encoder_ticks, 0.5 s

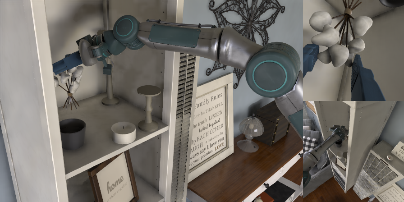R joints 26 36 55 35 33 -36, 836 -303 1623, 88 -8 -47, 12 99 6, 72. Torso joints 480. Camera 536 571 1960, 2 -90 -44, -100 -4 3
2341,2458,2677,2445,2422,1637,72,480

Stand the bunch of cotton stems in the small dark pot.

2325,2405,2744,2541,2460,1517,50,480
